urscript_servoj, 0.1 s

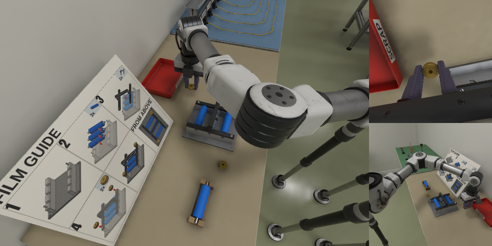R joints -41 100 95 98 80 84 -146, 759 -70 63, 0 0 -100, -100 0 0, 26. Torso joints 595. Base. Camera 590 429 576, 22 -52 -82, -94 -33 -4
servoj([-0.7190, 1.7510, 1.6503, 1.7129, 1.4012, 1.4720, -2.5441])
rq_move(194)
set_torso([0.595])
set_base([0.000, 0.000, 0.0000])

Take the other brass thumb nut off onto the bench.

servoj([-0.7132, 1.7146, 1.6951, 1.7149, 1.4446, 1.4300, -2.5517])
rq_move(254)
